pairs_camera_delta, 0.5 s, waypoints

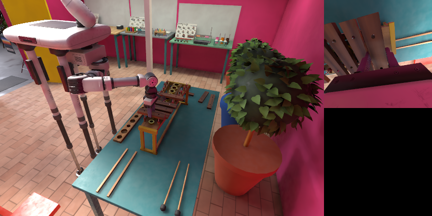R -64 31 1067, -1 82 57, -35 53 -77, 41. Base. Camera 933, 1 -82 -58

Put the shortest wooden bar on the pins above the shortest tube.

position x=-2 y=+12 z=+7 rotation rx=+0.6 ry=+0.6 rz=-0.4 grip=-13 | base forward=+0 left=+0 turn_left=+0.0
